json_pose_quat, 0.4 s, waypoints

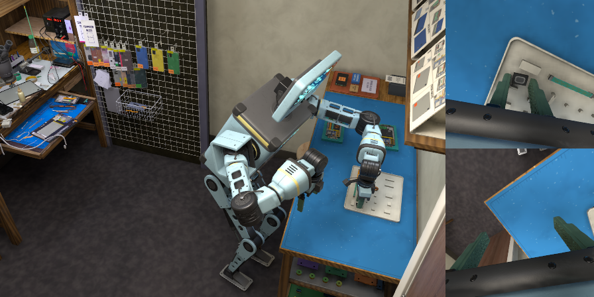R 389 -212 1057, 0 0 -100, 0 100 0, 110. L 514 74 878, 0 0 -100, -49 87 0, 31. Base. Camera 850 -1358 2329, -47 60 -65, 79 61 0
{"right": {"position": [0.389, -0.212, 1.057], "rotation": [0.000, 0.000, 1.000, 0.000], "gripper": 0.110}, "left": {"position": [0.514, 0.074, 0.878], "rotation": [0.001, 0.250, -0.968, -0.002], "gripper": 0.031}, "base": [0.000, 0.000, 0.000]}

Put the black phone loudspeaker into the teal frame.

{"left": {"position": [0.513, 0.075, 0.870], "rotation": [-0.001, 0.249, -0.968, 0.002]}}
